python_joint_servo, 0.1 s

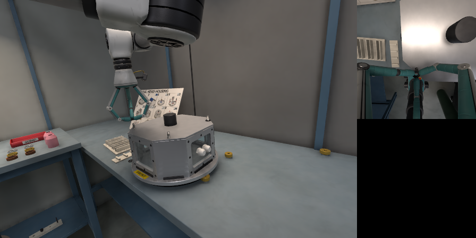R joints 76 31 -79 102 -102 94 9, 460 -24 171, 2 3 -100, -50 -87 -4, 13, tips 0 -12 166, 12 6 167, -12 7 167. Torso joints 422. Base. Camera 170 -572 328, 67 70 -25, 70 -71 -10
arm.servo_j([1.335, 0.545, -1.379, 1.788, -1.772, 1.639, 0.163])
arm.gripper.move(0.013)
arm.move_thumb(0.000, -0.012, 0.166)
arm.move_index(0.012, 0.006, 0.167)
arm.move_middle(-0.012, 0.007, 0.167)
torso.move(0.422)
base.move(0.000, 0.000, 0.000)

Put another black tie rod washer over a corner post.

arm.servo_j([1.312, 0.550, -1.392, 1.785, -1.797, 1.614, 0.156])
arm.gripper.move(0.000)
arm.move_thumb(0.000, -0.004, 0.161)
arm.move_index(0.001, -0.001, 0.161)
arm.move_middle(0.000, 0.002, 0.161)
